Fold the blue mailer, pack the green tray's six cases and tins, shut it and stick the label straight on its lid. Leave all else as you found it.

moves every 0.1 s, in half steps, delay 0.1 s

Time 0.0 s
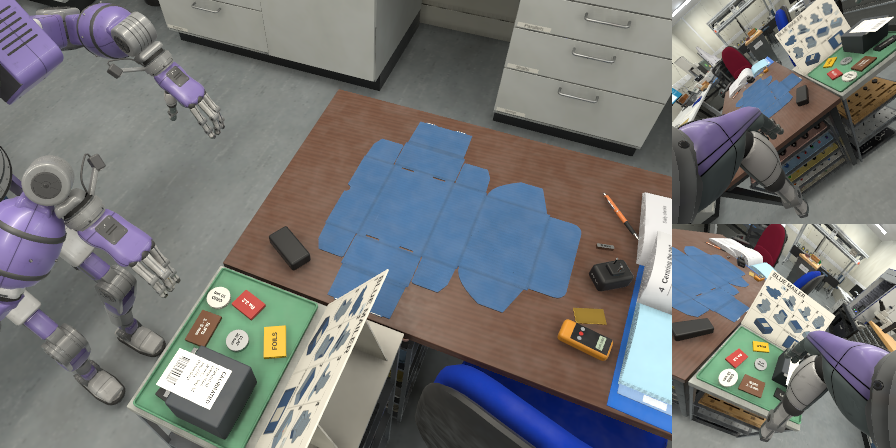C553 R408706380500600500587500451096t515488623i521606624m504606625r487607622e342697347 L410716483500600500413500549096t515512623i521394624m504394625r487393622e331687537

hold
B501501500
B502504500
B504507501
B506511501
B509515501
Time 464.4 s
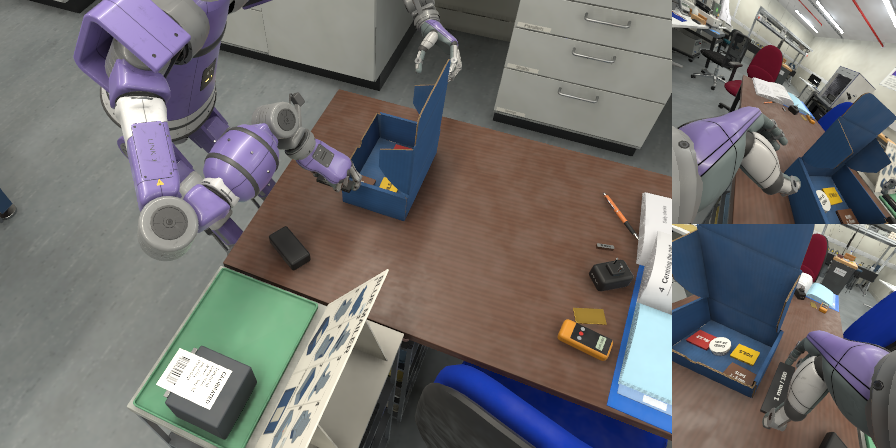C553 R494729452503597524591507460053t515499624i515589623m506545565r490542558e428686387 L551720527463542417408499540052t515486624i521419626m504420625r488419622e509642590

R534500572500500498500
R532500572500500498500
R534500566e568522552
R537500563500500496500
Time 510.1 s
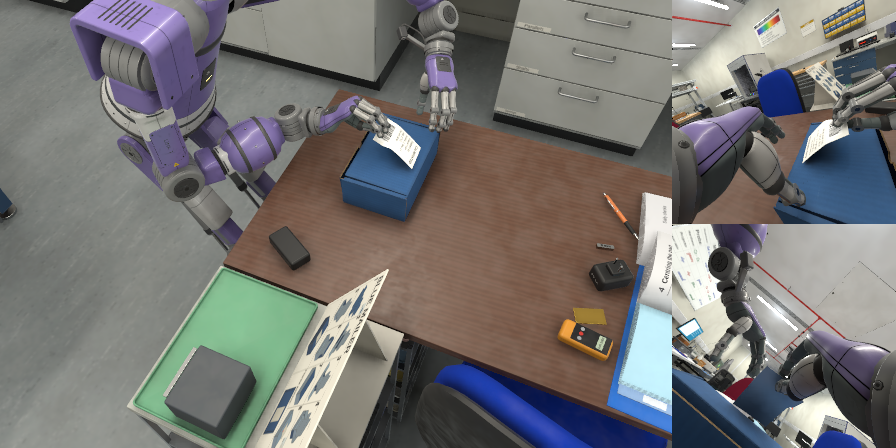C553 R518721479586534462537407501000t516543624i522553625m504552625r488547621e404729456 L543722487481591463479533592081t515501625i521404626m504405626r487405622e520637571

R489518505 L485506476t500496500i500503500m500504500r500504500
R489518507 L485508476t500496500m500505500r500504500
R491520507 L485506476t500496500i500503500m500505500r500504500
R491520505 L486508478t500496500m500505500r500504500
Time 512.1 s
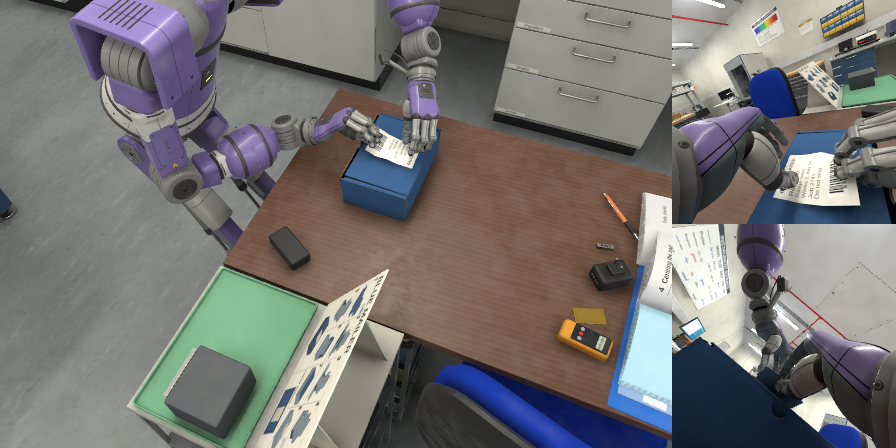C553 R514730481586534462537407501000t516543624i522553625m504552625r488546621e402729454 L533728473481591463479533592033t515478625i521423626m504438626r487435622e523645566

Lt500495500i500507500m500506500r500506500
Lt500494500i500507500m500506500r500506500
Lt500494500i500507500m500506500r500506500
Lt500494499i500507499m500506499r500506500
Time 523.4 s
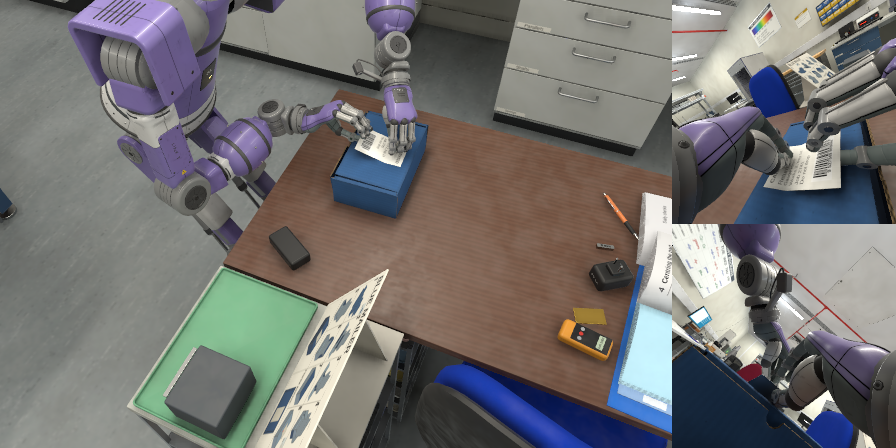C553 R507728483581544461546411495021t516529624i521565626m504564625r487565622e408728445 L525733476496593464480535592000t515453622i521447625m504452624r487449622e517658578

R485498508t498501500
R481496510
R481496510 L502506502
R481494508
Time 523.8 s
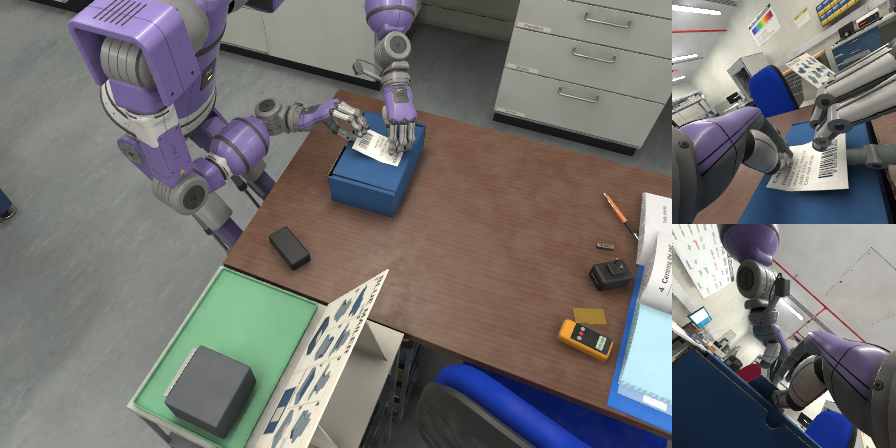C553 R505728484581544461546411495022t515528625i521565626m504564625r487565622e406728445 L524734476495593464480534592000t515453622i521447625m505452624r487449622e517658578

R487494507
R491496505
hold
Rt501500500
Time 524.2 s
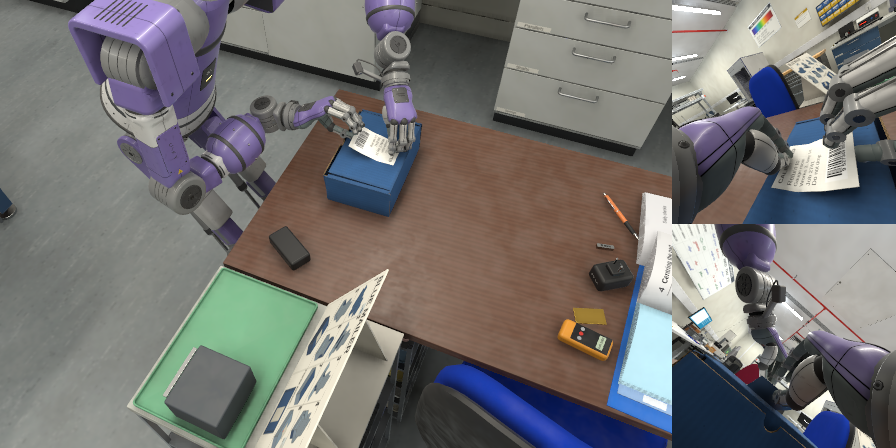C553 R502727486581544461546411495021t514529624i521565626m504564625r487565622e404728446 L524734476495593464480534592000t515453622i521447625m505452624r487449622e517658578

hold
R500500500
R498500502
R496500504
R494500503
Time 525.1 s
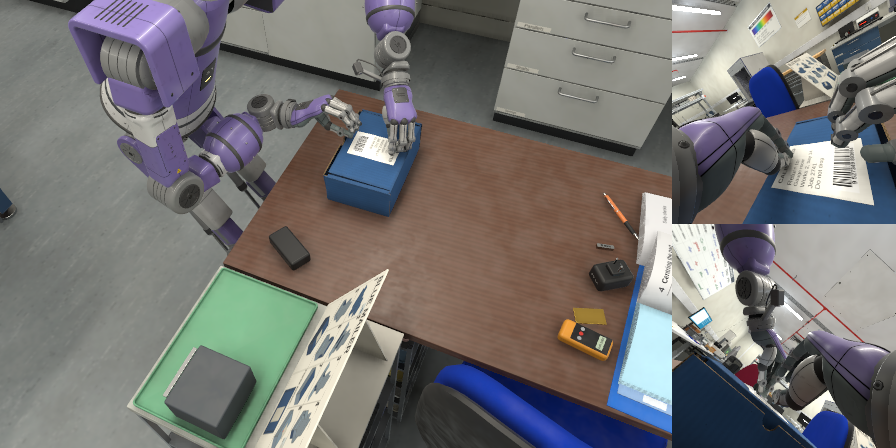C553 R501727487581544461546411495021t515529624i521565626m504564625r487565622e404728446 L525734476495593464480535592000t515453622i521447625m505452624r487449622e517658578

R500498498502500502500m500501500 L502504500e502496496
R500488498504498515500t500494500i500506500m500506500r500506500 L502494502
R500476496509498527500t500492500i500508500m500508500r500508500 L502482504
R500472496510496531500 L502474516
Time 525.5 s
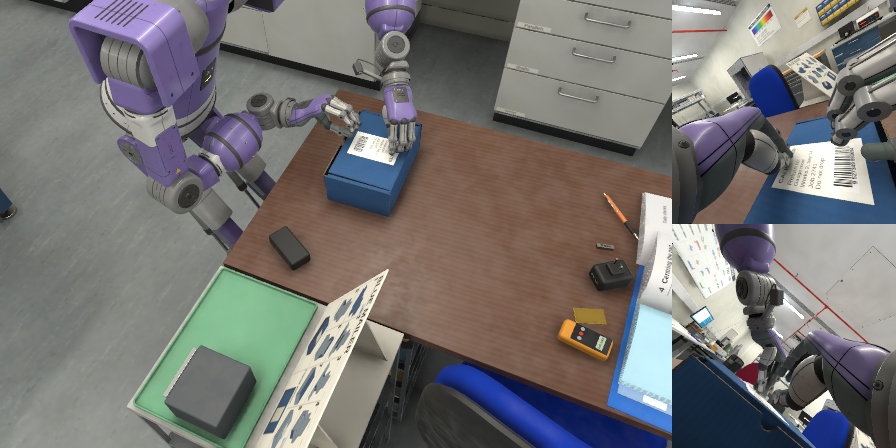C553 R501726486578551463552415493026t515527624i521568626m504568625r487568622e402728447 L525733476495593464480534592000t515453622i521447625m504452624r487449622e518656578

R498480496510494531500i500503500 L504476533
R503486494510494533500 L506482555
R507492493512496534500 L506490571
R513496489512496532500e522502517 L503500575
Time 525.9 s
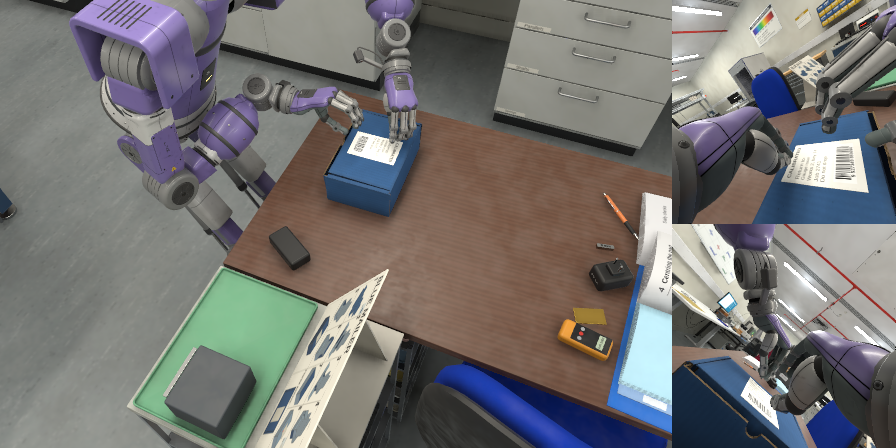C553 R500722485564570470571430490036t514521624i521573626m504573625r487573622e401728452 L526728485496593464479534592000t515453622i521447625m504452624r487449622e512651587

R518498486512496532500 L500510568
R524498483510494533500 L498518550
R526498483510494533500 L500520530
R528498481510496533500 L500518514
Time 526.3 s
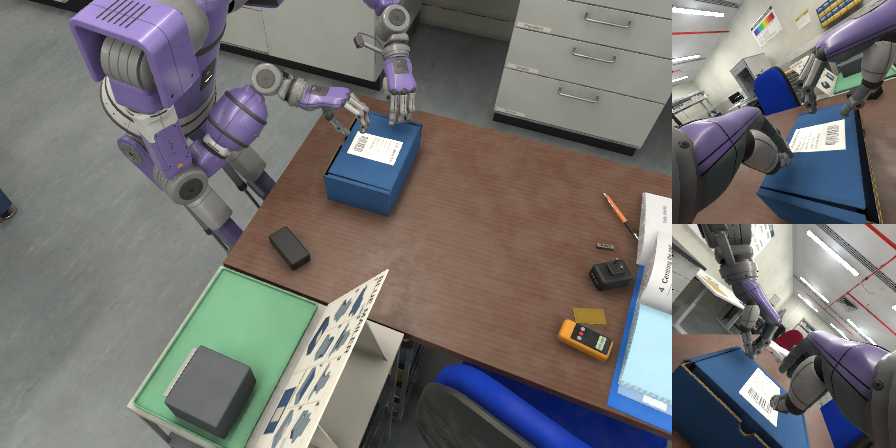C553 R504723483547586478586450487037t514521624i521573626m504573625r487573622e409729455 L526730497495593464480534592000t515453622i521447625m504452624r487449622e506653595

R528498481512496534500e565496516 L502514504
R530500483512494534500e574492501 L500512500
R530504485512494532500e578486485 L500508500
R532508486510496531500e579482479 L500504500
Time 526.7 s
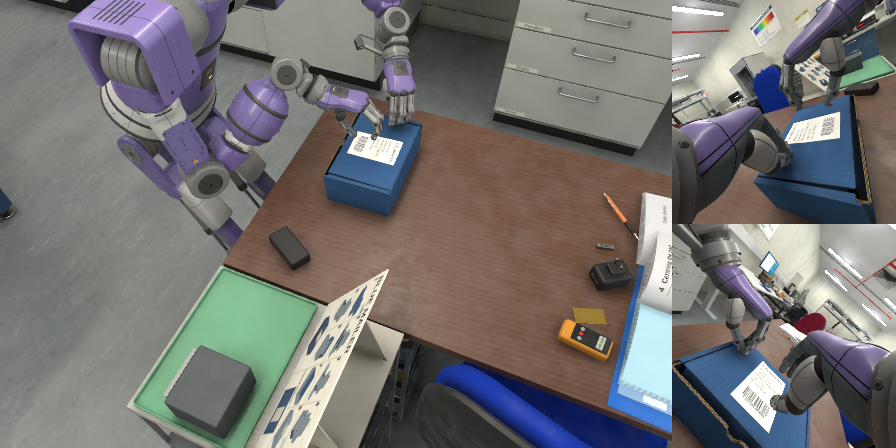C553 R509723479526596487595473488037t514521624i521573626m504573625r487573622e424727455 L526733498495593464480534592000t515453622i521447625m504452624r487449622e505655595

R532510486510496533500e579478477 L500504498
R534512486512496534500e575474477
R536514488512496534500e572470474
R538520488512494534500e566468473
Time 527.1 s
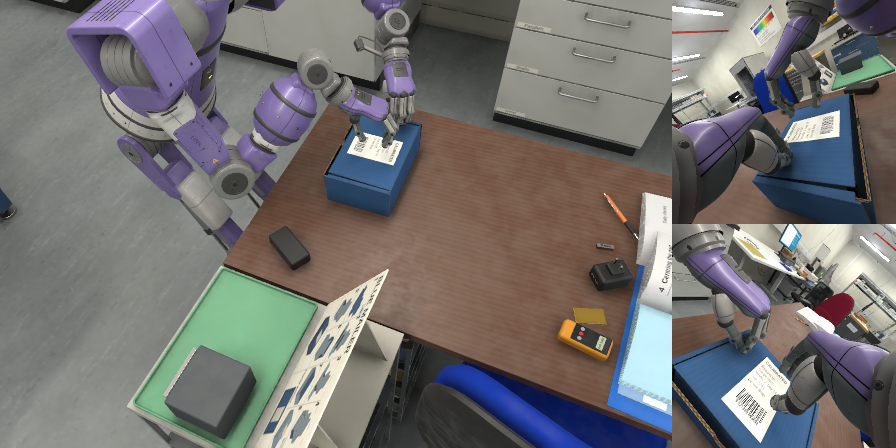C553 R514725477505600494599494489037t514521624i521573626m504573625r487573622e436723452 L526733498495593464480534592000t515453622i521447625m505452624r487449622e506655595

R536522488511494529500e555468474
R521522492508498519500e531480479
R506520499e508494481
R498518502500500500500
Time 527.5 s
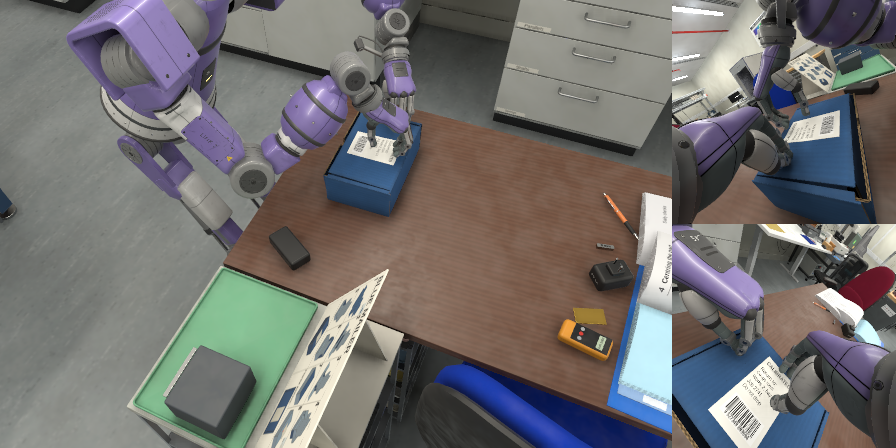C553 R520730475484599502598516493037t514521624i521573626m504573625r487573622e447717446 L526733498495593464480534592000t515453622i521447625m505452624r487449622e506655595

R498516500e494502481
R500512500
R500508498e500496480
hold
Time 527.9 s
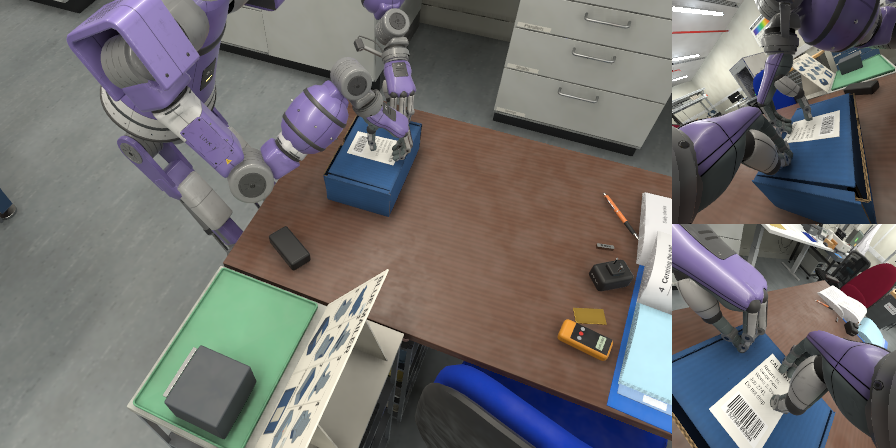C553 R520732476485599502599515493036t514521624i521572625m504573625r487573622e446717444 L526733498496593464480534592000t515453622i521447625m505452624r487449622e506655595

hold
Ri500502500
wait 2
R496506502e499500494
R492506503i500502501
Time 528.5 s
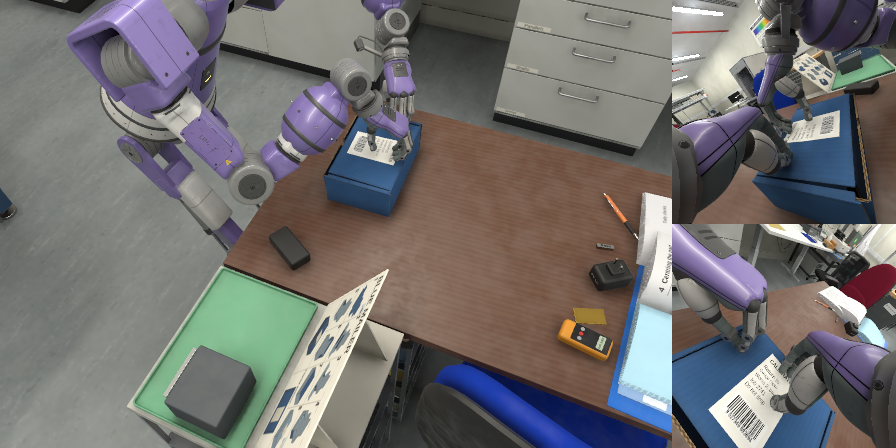C553 R520733476485599502599515493036t514521624i521571625m504573625r487573622e447717442 L526733498496593464480534592000t515453622i521447625m504452624r487449622e506655595

R487506505i500502501e498498486
R483506506
Re497500488
Ri501498500
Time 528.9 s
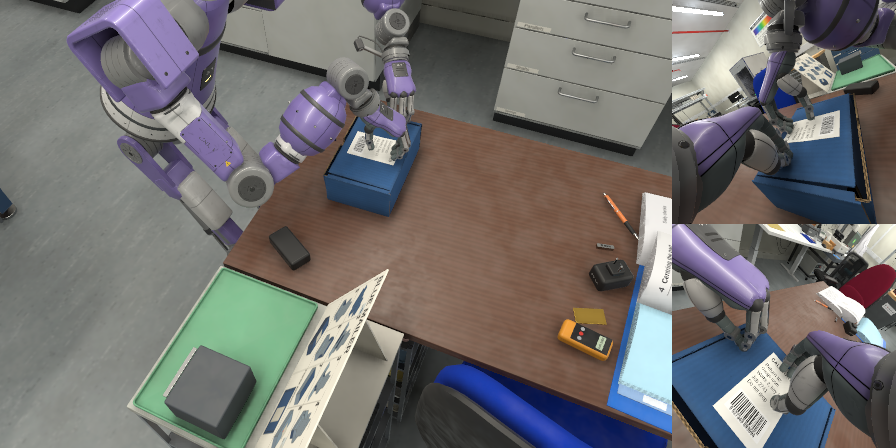C553 R518732476486599502599514493038t514521624i520575626m504573625r487573622e446717440 L526733498496593464480534592000t515453622i521447625m505452624r487449622e506655595

Ri501497500
Ri501496500
R494508501
R485508504i501496500e495502495
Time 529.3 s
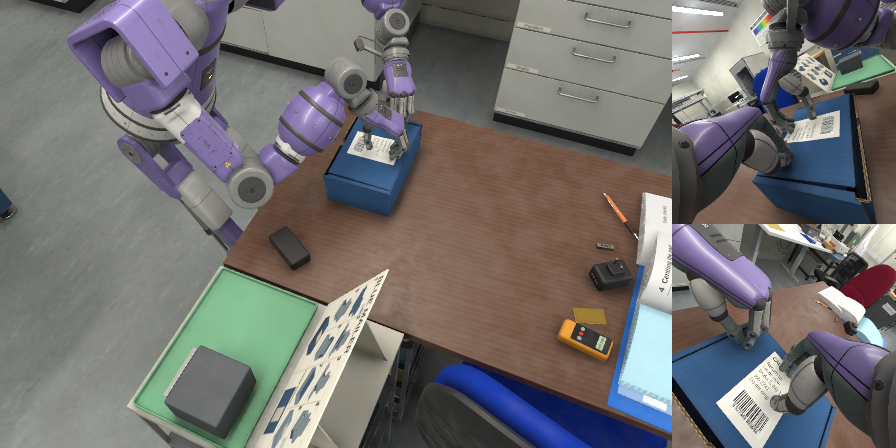C553 R518732476486599502599514493038t514521624i521575626m504573625r487573622e446716439 L526733498496593464480534592000t515453622i521447625m505452624r487449622e506655595

R475508509i500496499e491502489
R470510513i500496499
R472510513i500496499e493502489
R472508513e496498485
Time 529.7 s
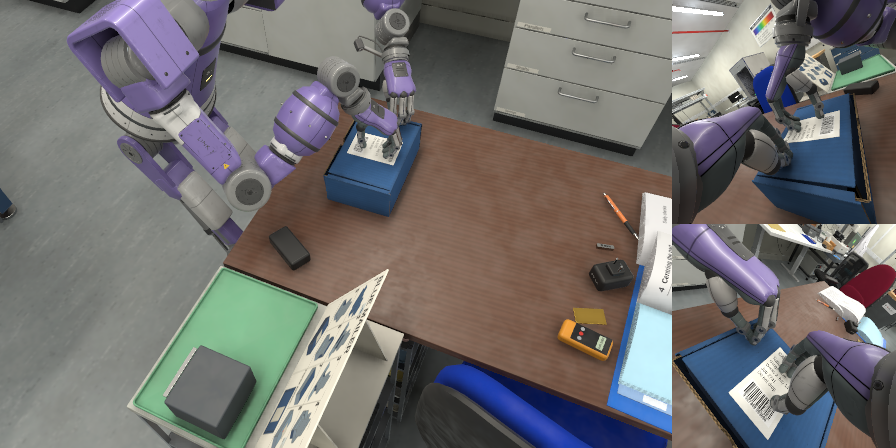C553 R513732478486599502599514493036t514521624i521572625m504572625r487573622e445717437 L526733498496593464480534592000t515453622i521447625m505452624r487449622e506655595

R473506511
R471506511i500499501e493500487
R471506511
R471506511i500500501e496498485
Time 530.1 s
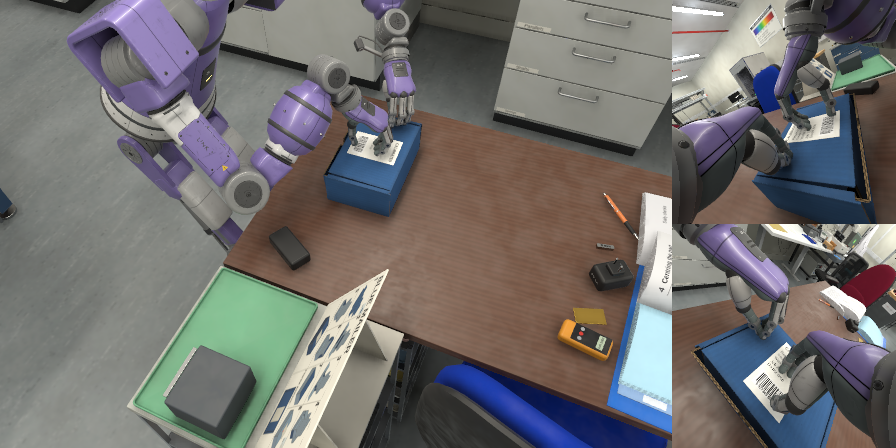C553 R508732481486599502599514493037t514521624i521572625m504573625r487573622e444717434 L526733498496593464480534592000t515453622i521447625m505452624r487449622e506655595

R470506513e496498485
R471508511i500499500e498498486
R471508511
R471508509e495498489
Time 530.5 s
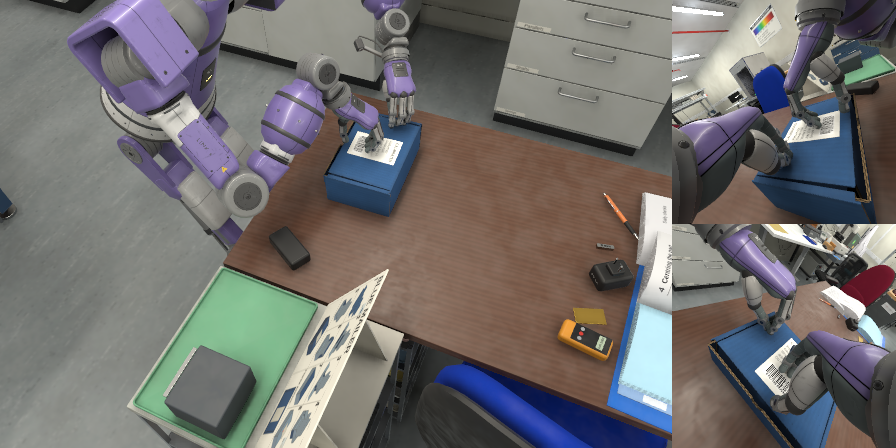C553 R503732483486599502599514493037t514521624i521573626m504573625r487573622e443716431 L526733498496593464480534592000t515453622i521447625m505452624r487449622e506655595

R471508509e496496485
R469508506e498496486
R471508507
R479508506e497500494
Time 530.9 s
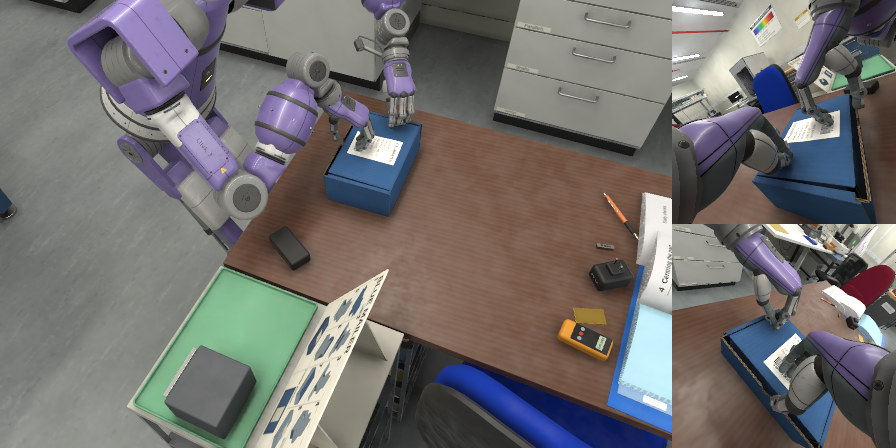C553 R497732484486599502599514493037t514521624i521573626m504573625r487573622e443715429 L526733498496593464480534592000t515453622i521447626m505452624r487449622e506655595

hold
hold
Ri500497500
R498508502
R501508512
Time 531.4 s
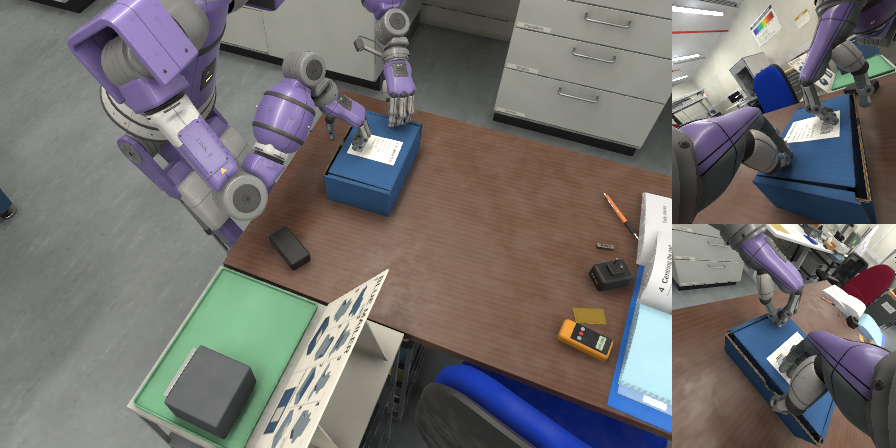C553 R497732484486599502599514492037t514521624i521573626m504573625r487573622e443715428 L526733498496593464480534592000t515453622i521447626m505452624r487449622e506655595

R505510523
R509510529i500499500
R513508528
R516508514i501504501
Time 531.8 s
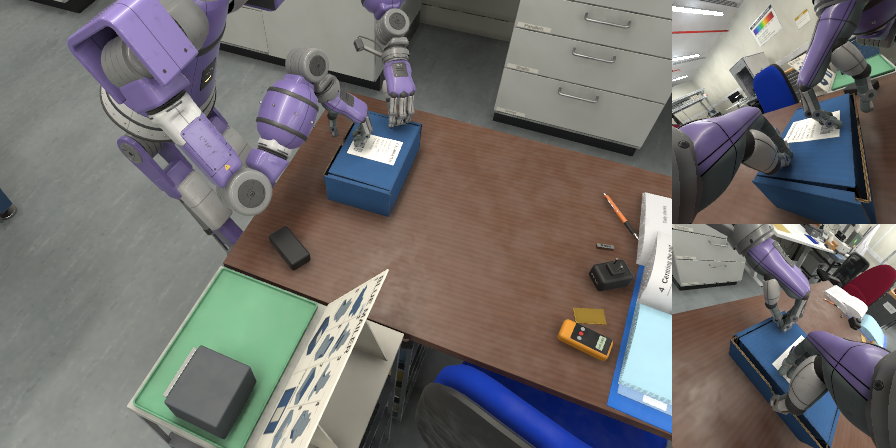C553 R498732489485599502599515492033t514521624i520567625m504571624r487573622e446715433 L526733498496593464480534592000t515453622i521447626m505452624r487449622e506655595

R522506499i501506501m500502501
R529506489i501508501m500503501
R533508490i500510501m500504502
R531506490i500510501m500504502e518482486
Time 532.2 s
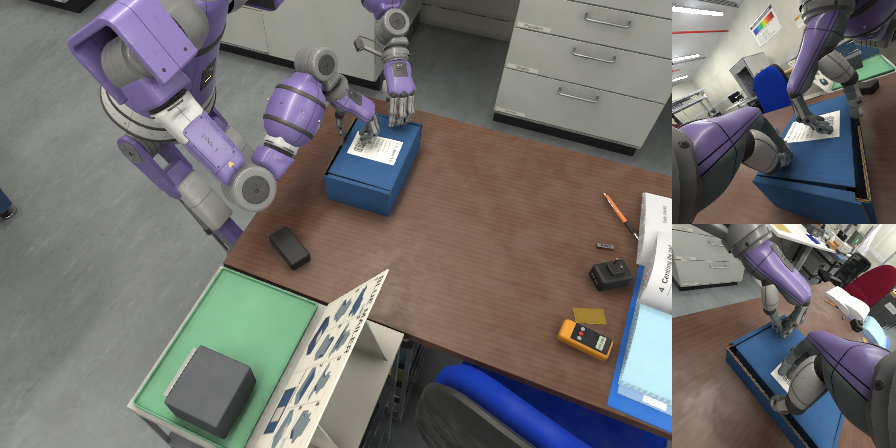C553 R504732488485599502599515493033t514521624i521567624m504570624r487573622e448714433 L526733498496593464480534592000t515453622i521447626m504452624r487449622e506655595

R529506489i500511502m500505502e523476477
R528506487i500510502m500505502
R528508487m500505501
R530508485i500508501
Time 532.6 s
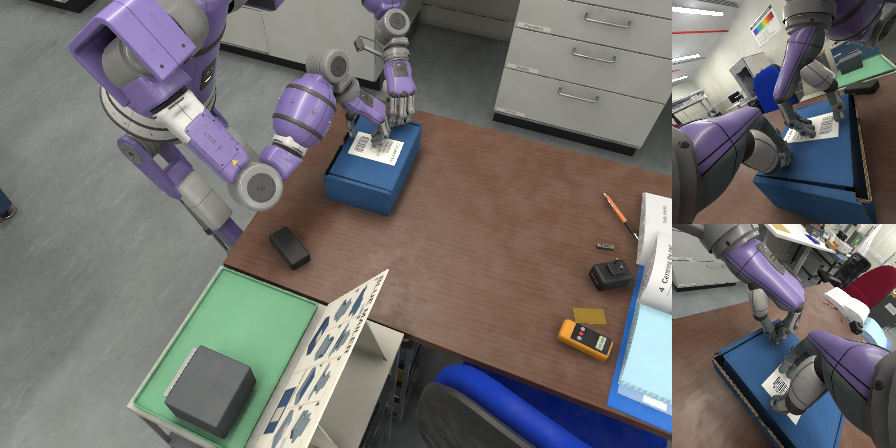C553 R509732486485599502599515493036t514521624i521572625m504572625r487573622e452710430 L526733498496593464480534592000t515453622i521447626m504452624r487449622e506655595

R532506488m500502500
R532502488i500503500m500498499
R532504488i500502500
R530504487i500501500 L502500500
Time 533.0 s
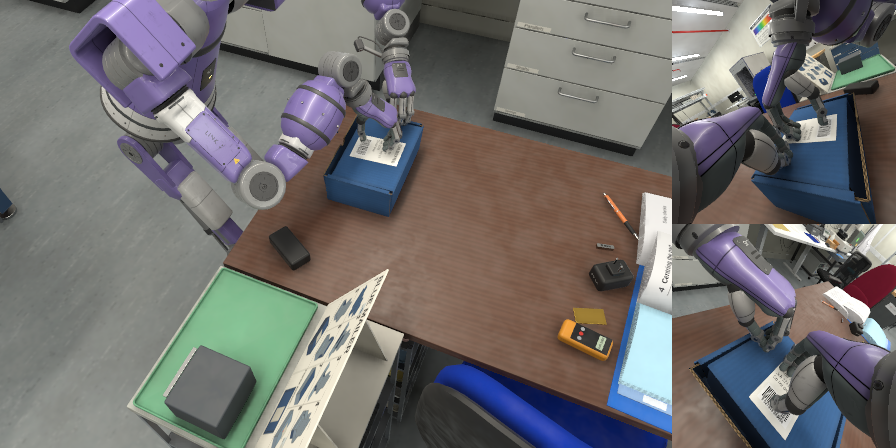C553 R516733483485599502599515493039t514521624i521575625m504574625r487573622e454708430 L526734498495593464480534592000t515453622i521447626m504452624r487449622e506655595

R530504487m500499500
R529504489i500502501e513488495
R527504489 L500500500
R516504484
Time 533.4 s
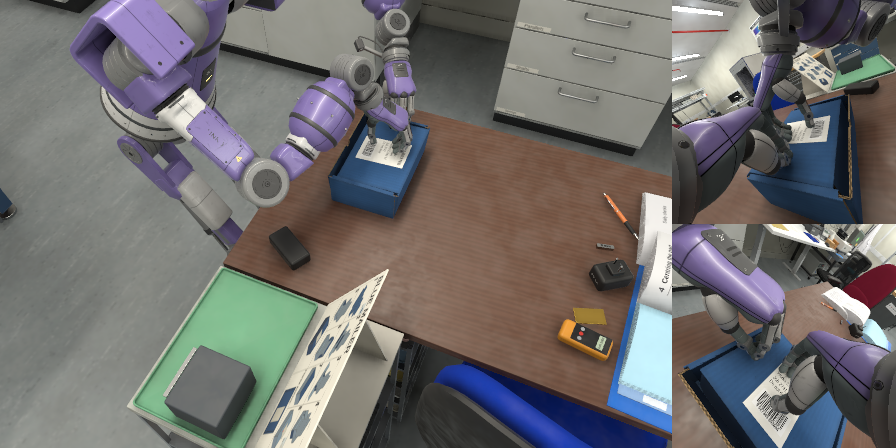C553 R521733481485599502599515493036t514521624i521571625m504572625r487573622e456707429 L526734498495593464480534592000t515453622i521447626m504452624r487449622e506655595

R501502478i500505501
R491504473
R489504471
R489504471
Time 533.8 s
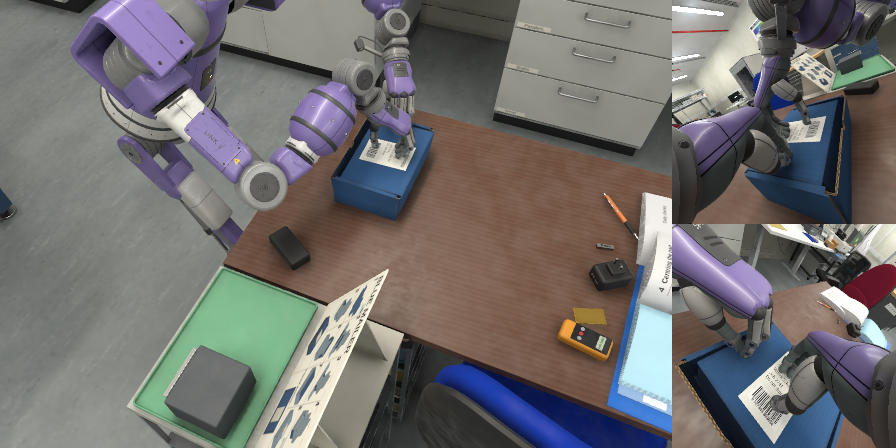C553 R521733477485599502599515493037t514521624i521573626m504573625r487573622e454706426 L526734498495593464480534592000t515453622i521447626m504452624r487449622e506655595

R487504470
R485504470
R483504470
R478504485i499501500
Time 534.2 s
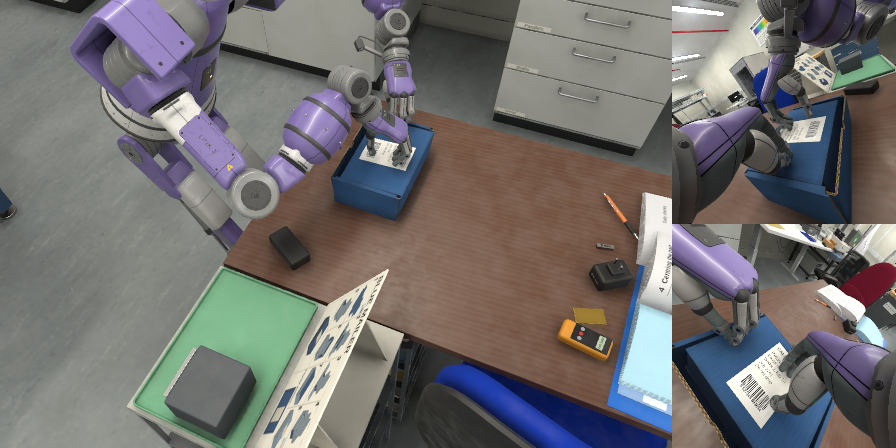C553 R519733471485599502599515493038t514521624i521575626m504573625r487573622e452706422 L526734498495593464480534592000t515453622i521447626m504452624r487449622e506655595

R472504501i499500500
R471504511i499499499
R470504513i500497499
R470504513
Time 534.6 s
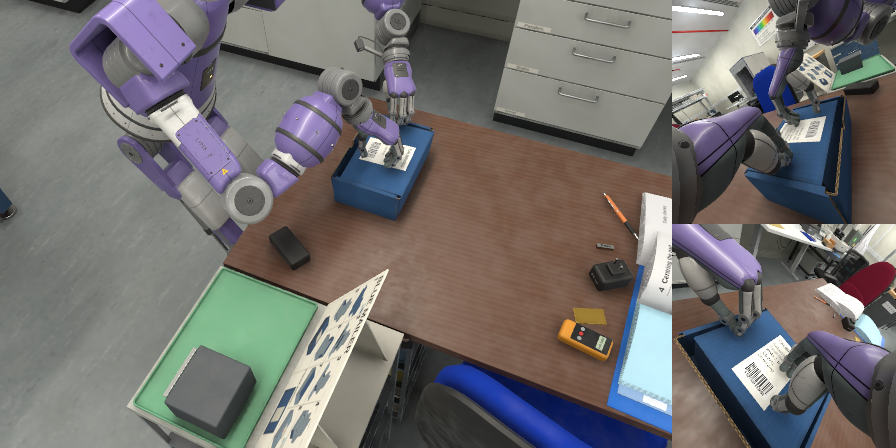C553 R514733471485599502599515493038t514521624i520575626m504573625r487573622e448708420 L526734498495593464480534592000t515453622i521447626m504452624r487449622e506655595

R470502513i500497500
R470500513i500498500
R470500513
R470500513e492504497
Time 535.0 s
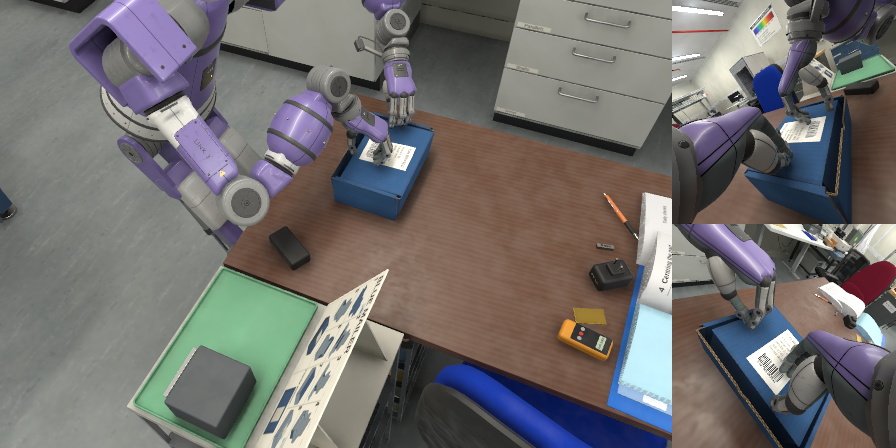C553 R507733474485599502599515493037t514521624i520572625m504573625r487573622e445710421 L526734498495593464480534592000t515453622i521447626m504452624r487449622e506655595

R471500511
R473500511
R473500511
R470500513
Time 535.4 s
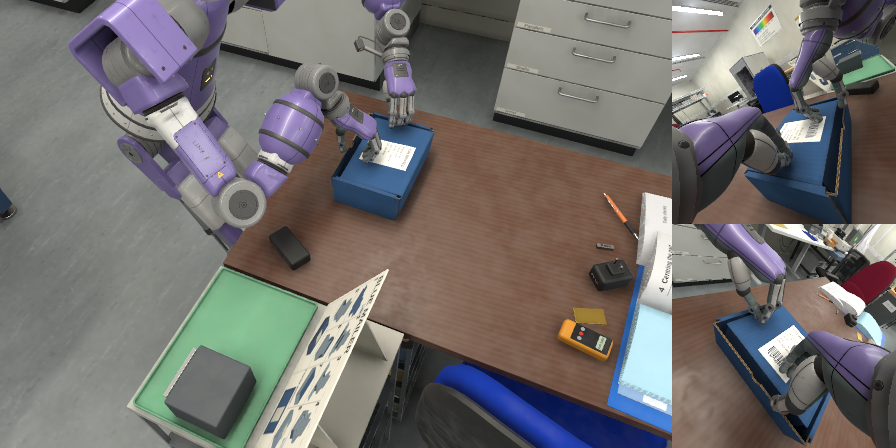C553 R502733476485599502599515493037t514521624i520572625m504573625r487573622e444711420 L526734498495593464480534592000t515453622i521447626m504452624r487449622e506655595

R466500512
R469498510
R473498509
R483500506
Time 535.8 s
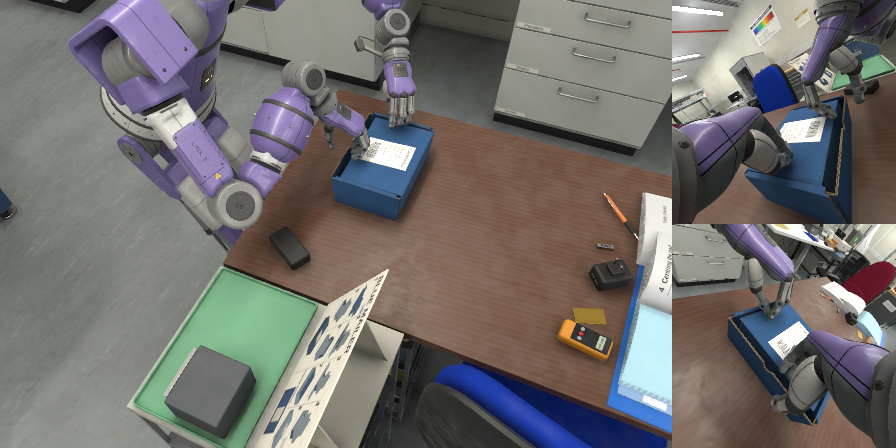C553 R495733479485599502599515493037t514521624i520572625m504573625r487573622e442713421 L526734498495593464480534592000t515453622i521447626m504452624r487449622e506655595

hold
R500500500
hold
R504498498
R522486499
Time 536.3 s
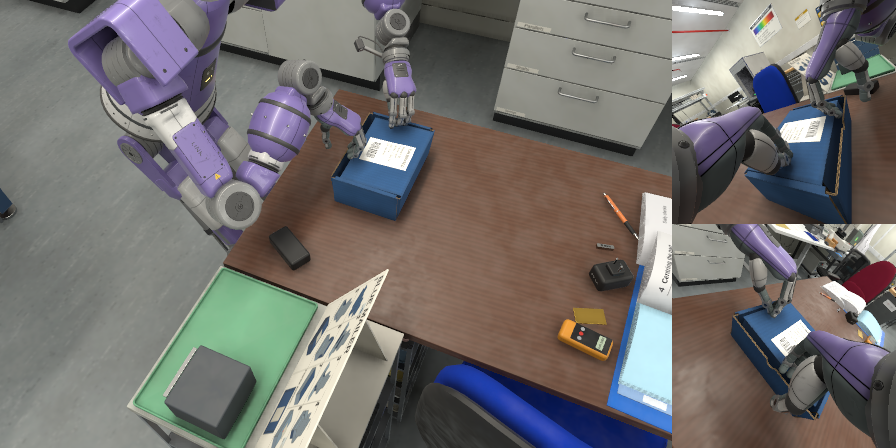C553 R494733479485599502599515493037t514521624i520572625m504573625r487573622e441713422 L526734498495593464480534592000t515453622i521447626m504452624r487449622e506655595

R544472499500502500500e539480507
R563474497e555462496
R573482497e560448485
R575490497e557442481
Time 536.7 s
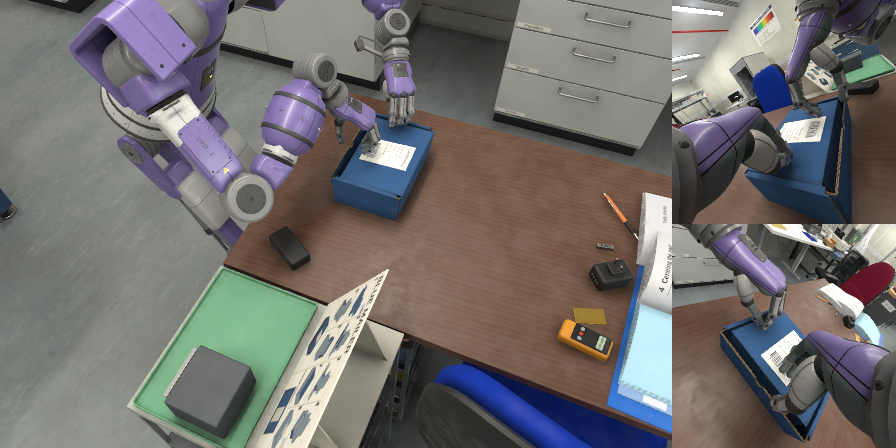C553 R505728478484599501598516492037t514521624i520572625m504573625r487573622e451706421 L526734498495593464480534592000t515453622i521447626m504452624r487449622e506655595

R575492497e552442486
R573498497
R569504496e529474509
R569508496
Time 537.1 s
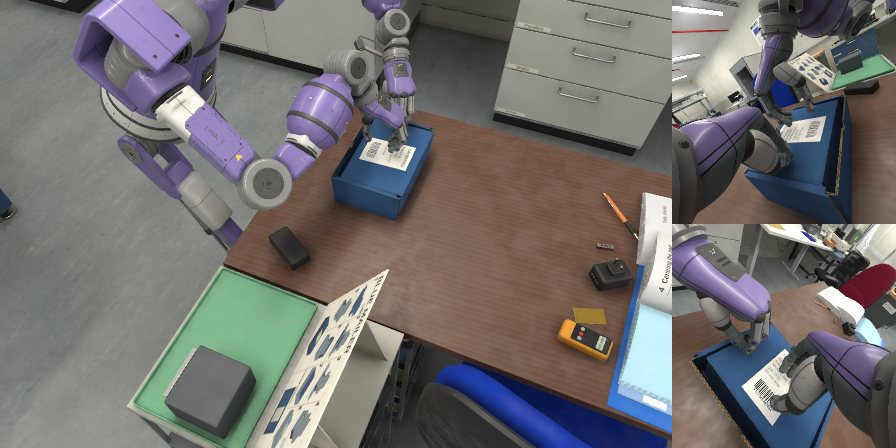C553 R521728478484599502598516492037t514521624i520572625m504573625r487573622e460697421 L526734498495593464480534592000t515453622i521447626m504452624r487449622e506655595

R561512493
R543516495
R521520496
R506518499
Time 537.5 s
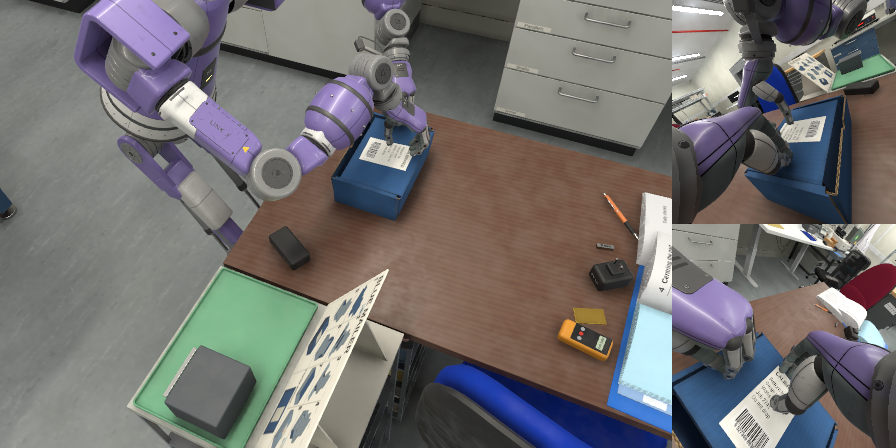C553 R530730477484599502598516492037t514521624i520572625m504573625r487573622e463695423 L526734498495593464480534592000t515453622i521447626m504452624r487449622e506655595

R500514500
R498510500
R498510500
R494508501
